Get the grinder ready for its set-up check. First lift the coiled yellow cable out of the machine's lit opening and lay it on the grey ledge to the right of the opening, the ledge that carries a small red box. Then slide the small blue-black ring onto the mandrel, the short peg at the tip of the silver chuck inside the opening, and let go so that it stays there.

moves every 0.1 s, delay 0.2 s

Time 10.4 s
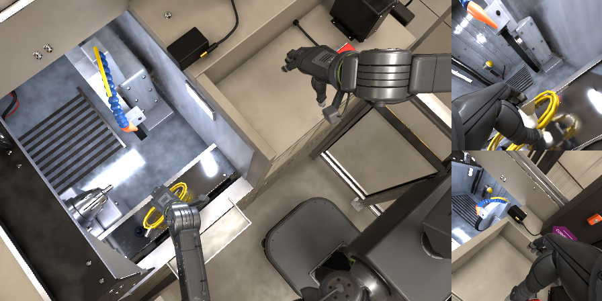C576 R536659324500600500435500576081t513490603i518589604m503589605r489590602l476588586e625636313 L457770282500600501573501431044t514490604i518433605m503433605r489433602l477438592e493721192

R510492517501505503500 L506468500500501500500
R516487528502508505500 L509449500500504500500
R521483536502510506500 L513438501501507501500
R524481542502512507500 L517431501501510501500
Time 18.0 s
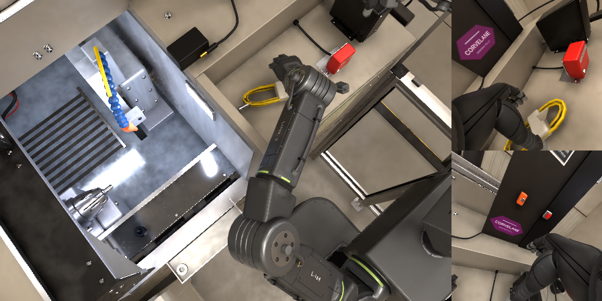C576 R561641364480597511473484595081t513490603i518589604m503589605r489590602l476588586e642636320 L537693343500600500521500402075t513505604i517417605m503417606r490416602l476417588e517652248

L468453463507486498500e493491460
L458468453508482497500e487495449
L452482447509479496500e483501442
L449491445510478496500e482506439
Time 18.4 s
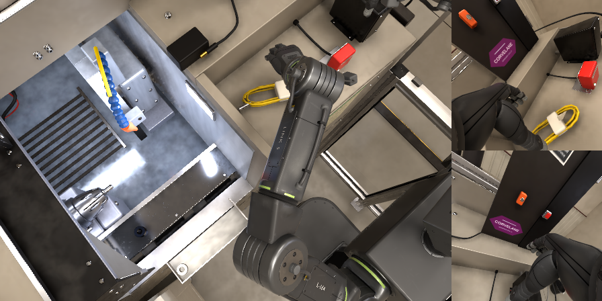C576 R561641364480597511473484595081t513490603i518589604m503589605r489590602l476588586e642636320 L530675336501600505531504405075t513505604i517417605m503417606r490416602l476417588e516649237

L448496445510477496500
L449498445510477497500
L450500446510477497500
L451502447510477497500
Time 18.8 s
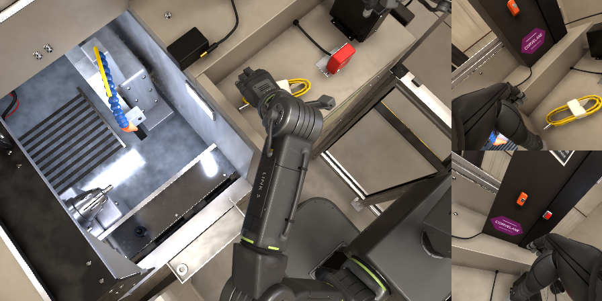C576 R561641364480597511473484595081t513490603i518589604m503589605r489590602l476588586e642636320 L516672322503599515550511414075t513505604i517417605m503417606r490416602l476417588e511650223

L453506449510476496500
L455511452510476496500
L458516456510476496500
L461522460510477497500
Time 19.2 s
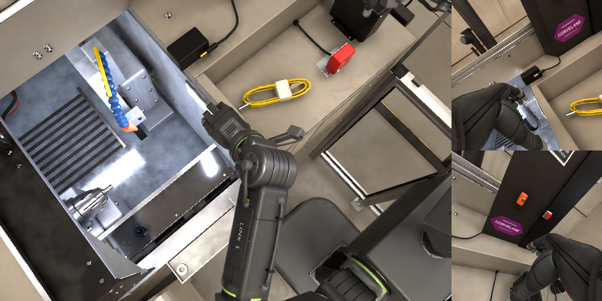C576 R561641364480597511473484595081t513490603i518589604m503589605r489590602l476588586e642636320 L498672304502596528572518433075t513505604i517417605m503417606r490416602l476417588e505659202

L464528464510477497500
L467534468510477497500e486542475
L471539472510476496500
L473544475510476496500
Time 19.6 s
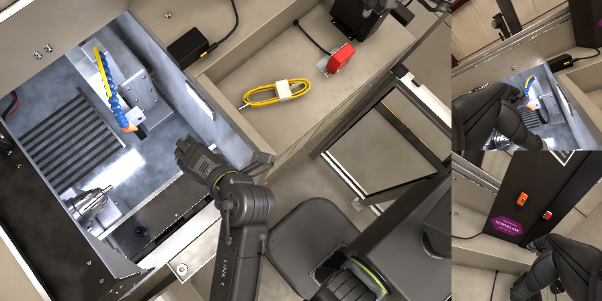C576 R560641364480597511473484595081t513490603i518589604m503589605r489590602l476588586e642636320 L487678293498593538585521452075t513505604i517417605m503417606r490416602l476417588e502667194

L475548478511476496500
L477550479510477497500
L478551480510477497500
L478551480510477497500
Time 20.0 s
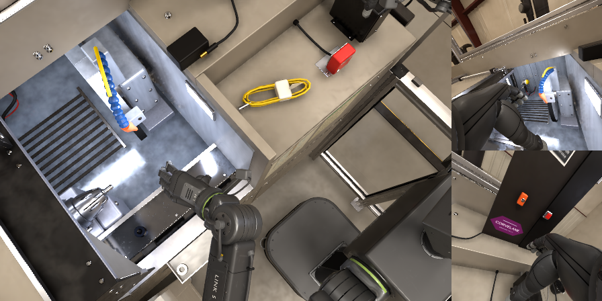C576 R560641364481597511473484595081t513490603i518589604m503589605r489590602l476588586e642636320 L477691286491588546595521478075t513505604i517417605m503417605r490416602l476417588e499680187

L478552481511477497500
L478552481511477496500
L478552481511477496500
L478551481510476496500
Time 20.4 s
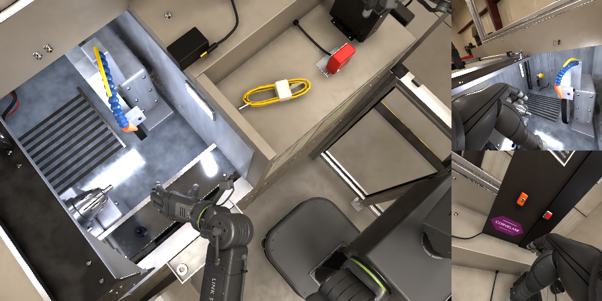C576 R560641364480597511473484595081t513490603i518589604m503589605r489590602l476588586e642636320 L469706280482583553598519504075t513505604i517417605m503417605r490416602l476417588e498691183

L478552481510476497500
L478552481510476497500
L478555481510477497500
L477558480510478497500
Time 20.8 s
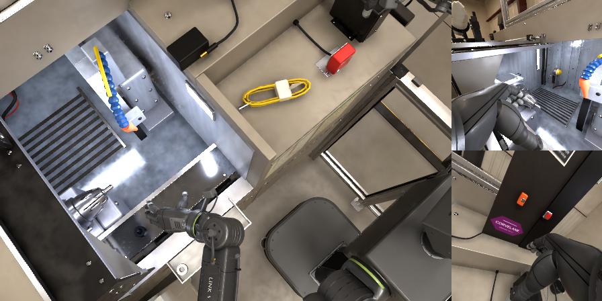C576 R560641364481597511473484595081t513490603i518589604m503589605r489590602l476588586e642636320 L461722274472578557595512530075t513505604i517417605m503417605r490416602l476417588e498698181

L476562480509481497500
Re499500499 L475564480507484498500e496514506
L477565481505488498500e495515507
Re498500499 L479563483503492499500e496517507
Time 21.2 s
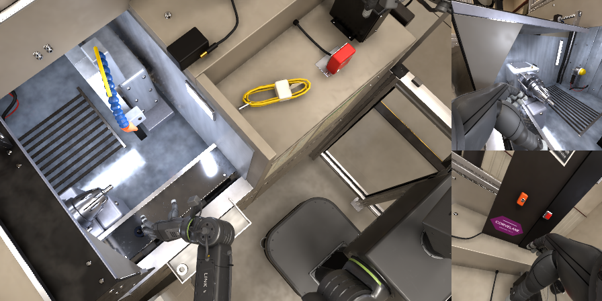C576 R560641364480597511473484595081t513490603i518589604m503589605r489590602l476588586e642636320 L453740269461573557585504552075t513505604i517417605m503417605r490416602l476417588e497702182

L482555486e497514507
L487543489e497510507
L492529493500499500500e497506506
L496516496e498503504
